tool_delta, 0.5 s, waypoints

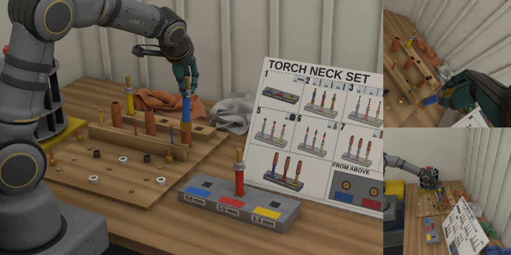R -42 580 1358, 0 100 1, 38 -1 93, 14, tips 11 29 105, 19 56 106, 3 55 106. Base. Camera 792, -2 45 89, 100 5 0

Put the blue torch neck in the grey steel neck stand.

R425411552501500502486t501513496i499493498m501493497 B500500500
